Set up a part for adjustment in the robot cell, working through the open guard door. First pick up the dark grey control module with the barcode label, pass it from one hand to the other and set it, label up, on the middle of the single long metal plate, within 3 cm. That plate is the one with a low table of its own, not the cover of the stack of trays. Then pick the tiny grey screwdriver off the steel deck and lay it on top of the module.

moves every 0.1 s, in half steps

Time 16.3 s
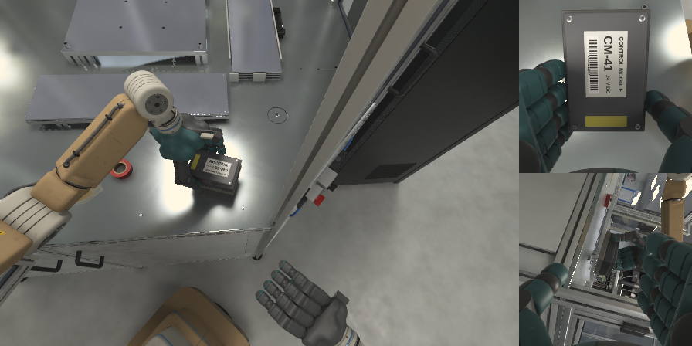C565 R524671253424509565478403487095t500438681i543558684m514558684r486558684l457558684e521644149 L470664329525596492478498403092t500561680i543443684m514443684r486443684l457443684e398626277

L470470591506434496500
L462474589505434497500
L455476584503436497500
L447478582503436499500
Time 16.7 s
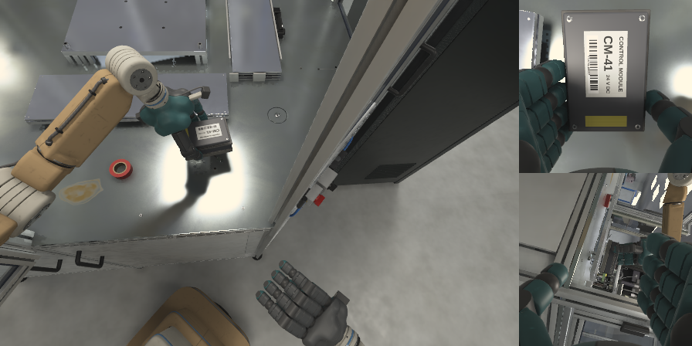C565 R525671253424509565478403487095t500438681i543558684m514558684r486558684l457558684e521644149 L461659352526596508533499406092t500561680i543443684m514443684r486443684l457443684e393618284

L440482579502436501500
L439484575502436501500
L436486571502436501500
L434486566502436501500
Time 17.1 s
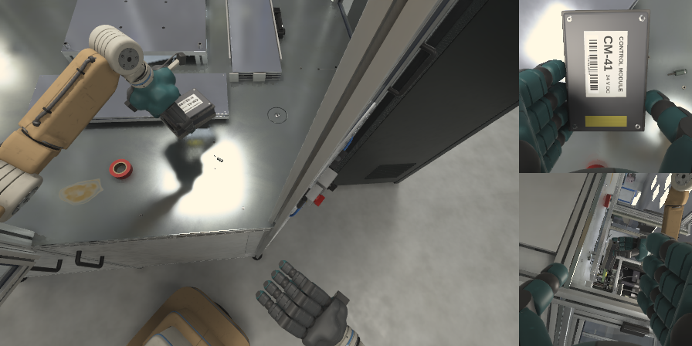C565 R525671253424509565478403487095t500438681i543558684m514558684r486558684l457558684e521644149 L447657370518597519574499433092t500561680i543443684m514443684r486443684l457443684e390612289

L430486565502436501500
L424488563504436501500
L419490559504436501500
L411492551506438500500
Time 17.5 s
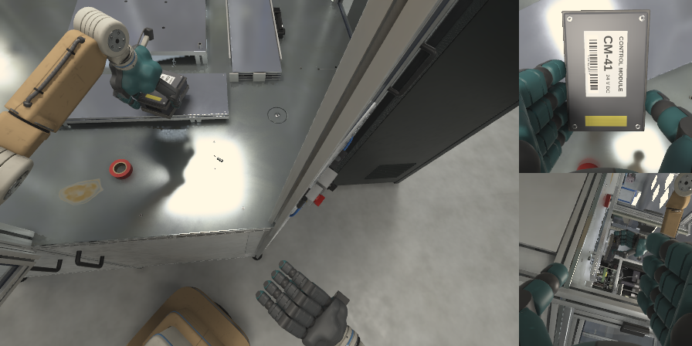C565 R525671253424509565478403487095t500438681i543558684m514558684r486558684l457558684e521644149 L430657384507597525597499476092t500561680i543443684m514443684r486443684l457443684e389605293

L406496540506442500500
L403502531504448501500
L413506521504458501500
L434508509504470501500
